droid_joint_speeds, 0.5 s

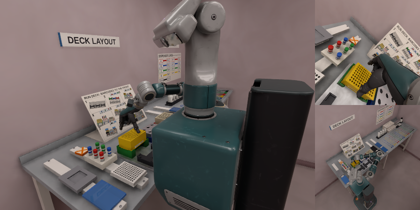R joints 100 70 -90 132 68 -75 59, 459 -181 135, 0 0 -100, 99 11 0, 63, tips 15 -9 124, 15 96 127, 6 43 74, -10 40 66, -22 39 60. Torso joints 597. Base. Camera -66 356 489, 52 -80 -30, -84 -54 -4

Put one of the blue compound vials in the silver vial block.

[0.00, -0.33, -0.02, -0.19, 0.29, 0.35, -0.65, 0.50, 0.002, 0.020, -0.001, 0.001, -0.015, -0.001, 0.000, 0.000, 0.003, 0.000, 0.002, 0.001, 0.002, 0.002, 0.000, -0.002, 0.000, 0.000, 0.000]
